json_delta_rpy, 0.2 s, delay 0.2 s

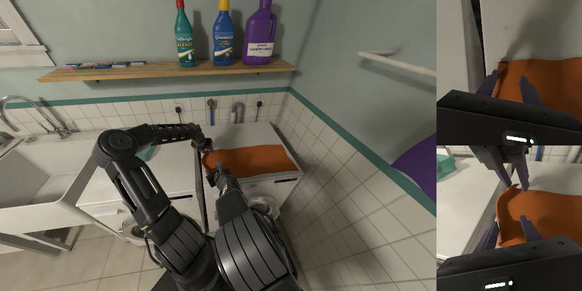R 415 379 901, 43 70 -57, 90 -42 16, 50. L 514 491 901, 43 6 -90, 45 -88 16, 50. Camera 38 53 1563, 58 43 -69, 60 -80 0

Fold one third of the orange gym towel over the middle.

{"right": {"position": {"x": -6.0, "y": 1.6, "z": -8.7}, "rotation": {"roll": -0.1, "pitch": -0.6, "yaw": 0.1}, "grip": 0.13}, "left": {"position": {"x": -2.4, "y": 5.4, "z": -8.8}, "rotation": {"roll": 0.1, "pitch": 0.3, "yaw": 0.0}, "grip": 0.13}}
